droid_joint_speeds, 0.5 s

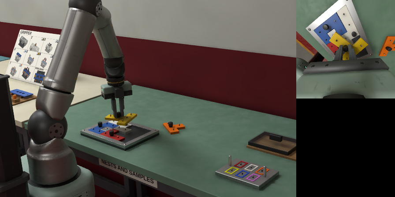R joints 7 24 33 116 -18 45 -28, 460 153 86, 0 1 -100, 90 -44 0, 17. Torso joints 505. Camera -665 -1121 695, 68 67 -31, 69 -72 -6

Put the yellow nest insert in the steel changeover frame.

[0.11, -0.11, -0.18, 0.29, 0.10, -0.24, 0.32, 1.00, 0.000]
